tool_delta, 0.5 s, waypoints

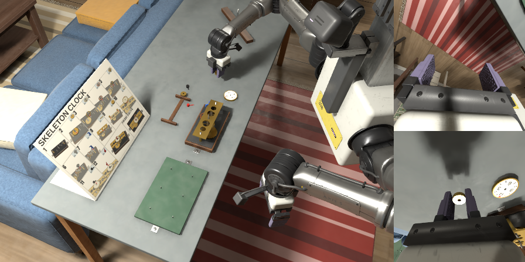R 95 1090 1156, 0 100 0, 67 0 -74, 25. L 200 860 411, 0 100 0, -13 0 99, 94. Base. Camera 1946, 0 80 60, 100 0 0

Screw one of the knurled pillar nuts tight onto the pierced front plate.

R437560473500501409492 B500500500
